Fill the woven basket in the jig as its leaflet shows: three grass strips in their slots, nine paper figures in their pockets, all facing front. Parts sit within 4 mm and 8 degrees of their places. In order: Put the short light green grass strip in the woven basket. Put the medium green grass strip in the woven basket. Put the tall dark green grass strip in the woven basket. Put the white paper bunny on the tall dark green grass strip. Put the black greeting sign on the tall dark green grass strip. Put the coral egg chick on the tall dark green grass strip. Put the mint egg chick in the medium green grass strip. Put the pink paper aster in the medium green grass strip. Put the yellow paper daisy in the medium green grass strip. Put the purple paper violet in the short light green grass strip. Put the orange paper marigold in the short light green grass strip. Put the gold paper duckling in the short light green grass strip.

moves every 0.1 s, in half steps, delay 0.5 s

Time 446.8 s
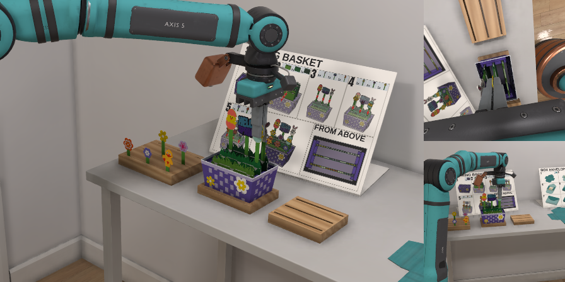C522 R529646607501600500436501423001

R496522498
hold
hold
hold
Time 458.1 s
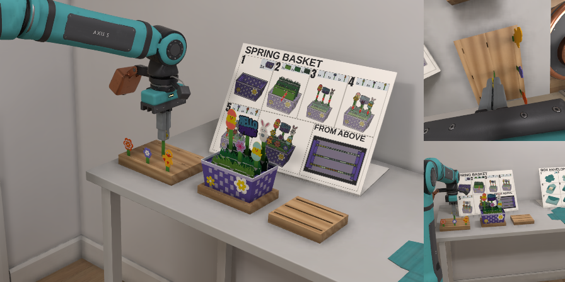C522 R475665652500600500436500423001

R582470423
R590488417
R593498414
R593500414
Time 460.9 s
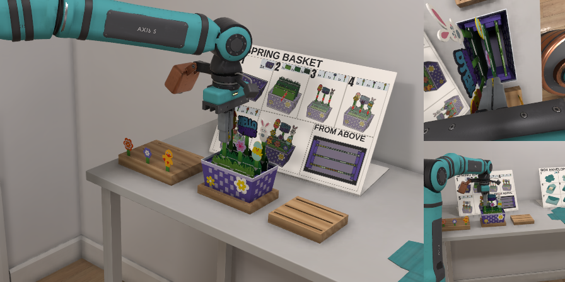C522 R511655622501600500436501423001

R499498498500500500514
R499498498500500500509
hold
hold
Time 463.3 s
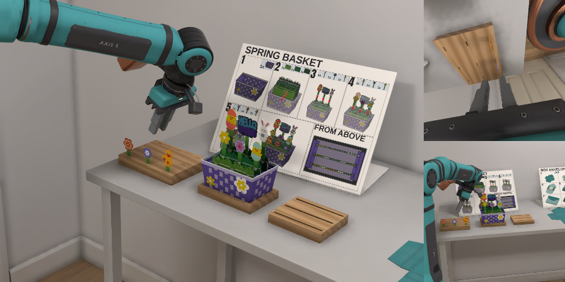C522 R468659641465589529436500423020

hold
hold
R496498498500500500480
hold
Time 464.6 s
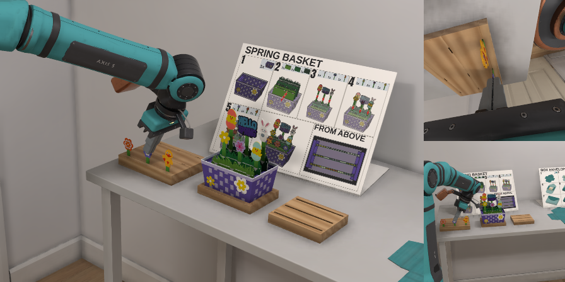C522 R466670641464588530436500423000

R539412469
R569446448
R592476436
R598492428
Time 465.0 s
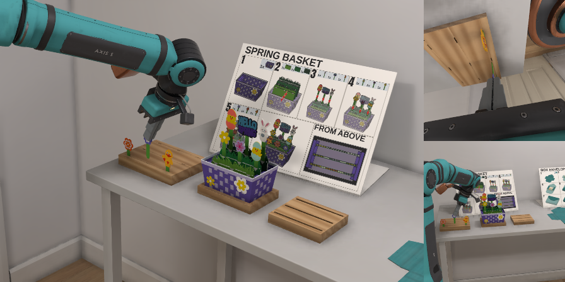C522 R466657641464588530436500423000

R600498427
R599500425
R600500427
R600500427
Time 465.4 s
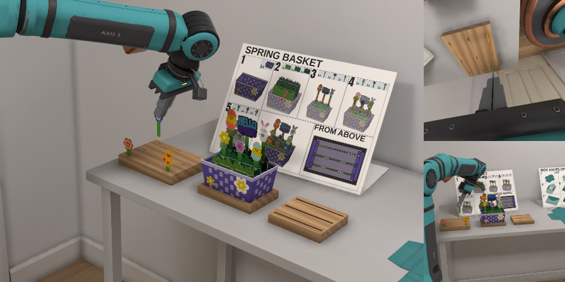C522 R477644633464588530436500423000

R600500427
R597500426
R589504432
R577506442
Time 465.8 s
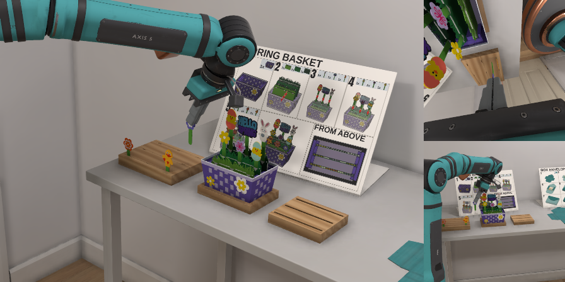C522 R496644620464588530436500423000

R556510458
R533510474
R513506487
hold
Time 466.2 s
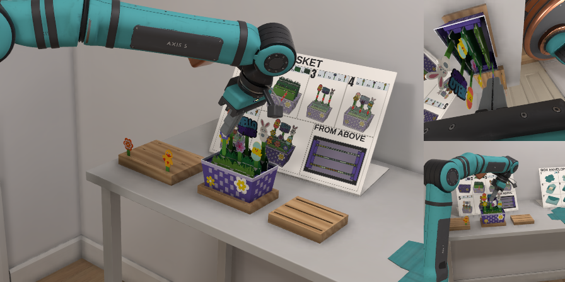C522 R515644606464588530436500423000

hold
hold
R502506503
R506512508502500499500
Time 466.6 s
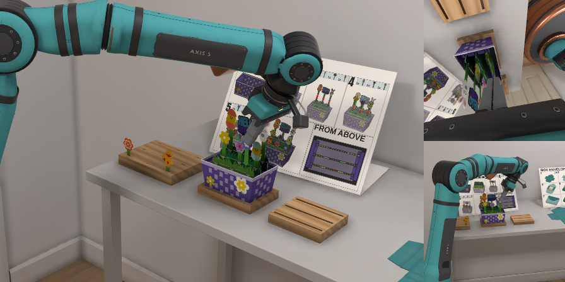C522 R523646600464588530436500423000

R507518509
R505516506
R501516502
R497518500
R497526500
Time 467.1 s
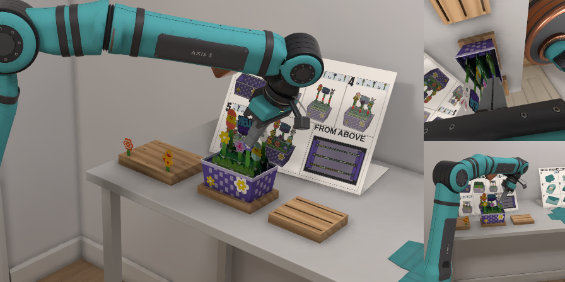C522 R524648601464588530436500423000

R496534498
R498538497
R498534497
R499522498
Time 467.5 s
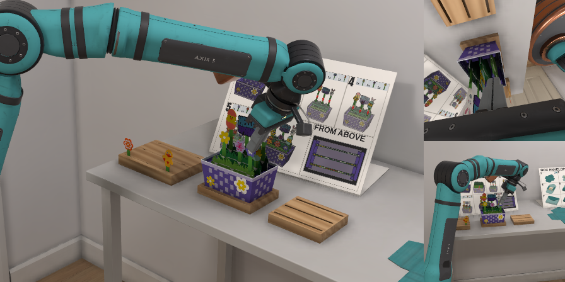C522 R525651602464588530436501423000

hold
hold
hold
R497498500500500500514
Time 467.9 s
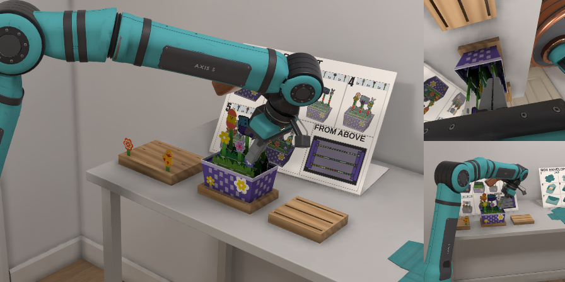C522 R525658602464588531436501423000

R497498500500500500509
hold
hold
hold
hold
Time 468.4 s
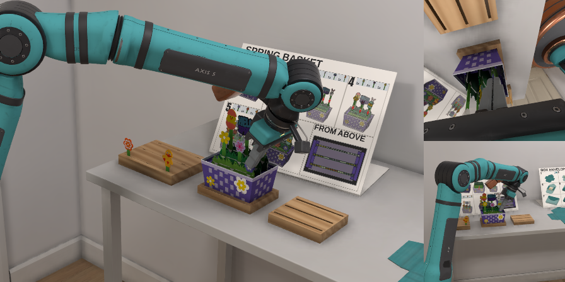C522 R525660602464588531436501423001

R499490498
R497478500
R488466507496500495500
R467458523490500487500
R445462540484500480500
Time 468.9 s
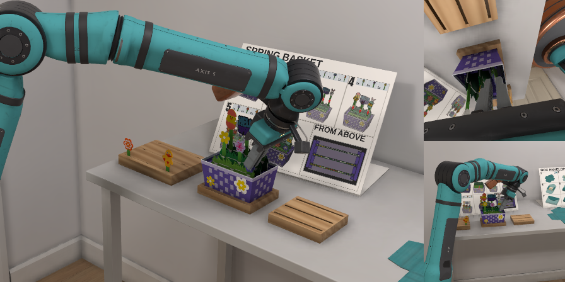C522 R525660602464588530436501423009

R426476555478500472500
R418490564475500469500
R413496568472500468500
R411496568474500470511
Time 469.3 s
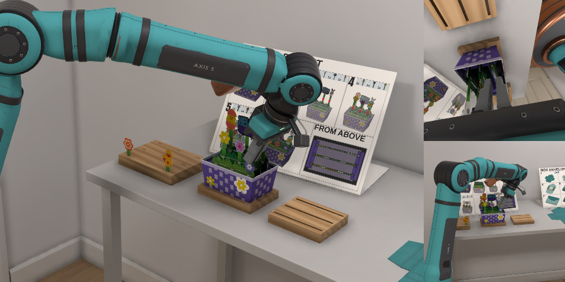C522 R523655604467590528436500423009

R409498569478500472500
R403500568486500478500
R397504566491500489500
R393508564496500495500
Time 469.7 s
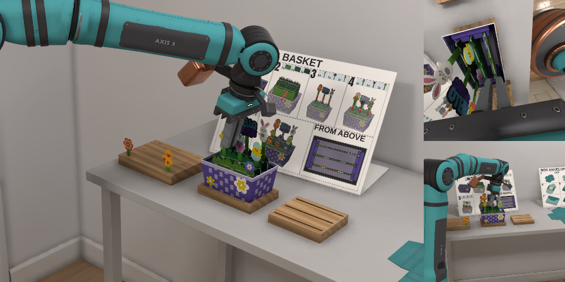C522 R508653616485598513436500423009

R391510565
R391510565
R391510565
R393514561
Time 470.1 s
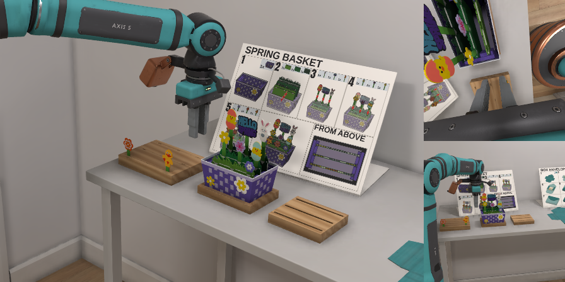C522 R491653629500600500436500423020

R399520559
R416534548
R442552533
R468558518
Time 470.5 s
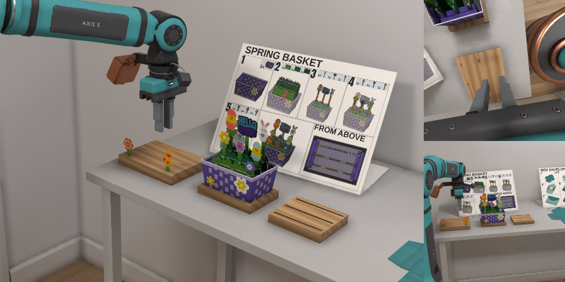C522 R470656641501600499436500423020

R488550507
R496530501
hold
R499502498
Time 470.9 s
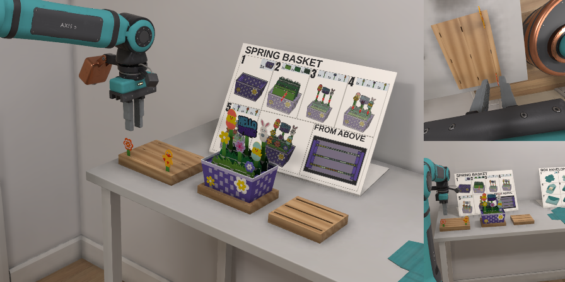C522 R454662651501600499436500423020

hold
hold
hold
R499496498500500500480
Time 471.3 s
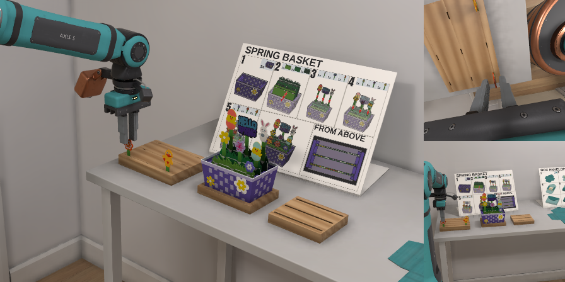C522 R453669652500600500436500423020

hold
hold
hold
hold
R499486498
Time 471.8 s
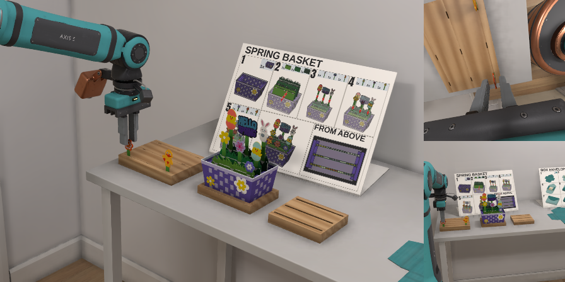C522 R453670652500600500436500423020

R499470498
R498440497
R498414497
R505392493
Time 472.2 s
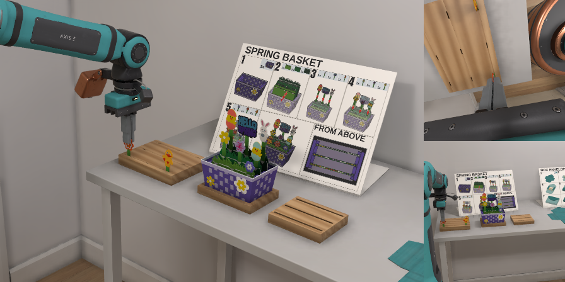C522 R453669652500600500436500423001

R519388485
R550418463
R578454441
R598484428
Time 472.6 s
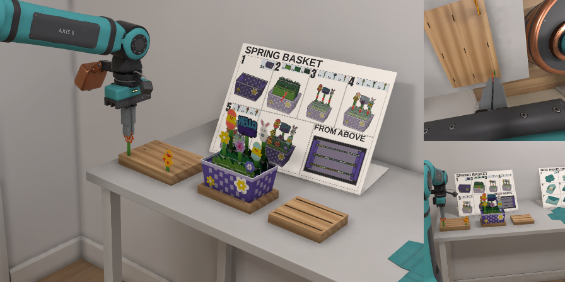C522 R453660652500600500436500423000

R603494424
R605500423
R605500423
R605500423
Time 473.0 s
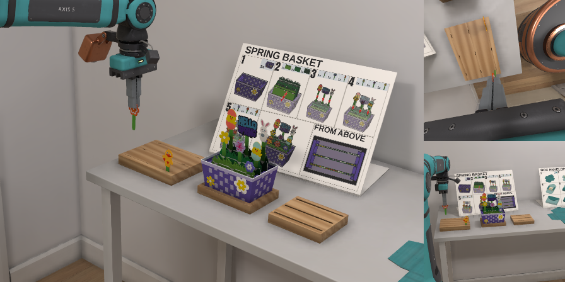C522 R461644646500600500436500423000

R605500423
R603500421
R603500424
R595502430
